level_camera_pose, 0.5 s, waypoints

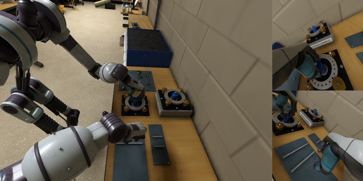R 42 651 344, -1 100 0, 89 1 46, 10, tips 24 37 133, 26 79 135, 8 54 93. L 54 676 675, -1 100 -1, -94 -1 -34, 32, tips 21 -32 153, 33 -84 154, 9 -84 154. Base. Camera 1554, 6 66 75, 100 -8 0
R511663336499600500589501546010t500500500i500500500m500500500 L514669419499600499406499466032t500500500i500500500m500500500 B500500500

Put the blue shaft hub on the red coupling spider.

L514670419499600500409499458017t501489498i499507498m500504499
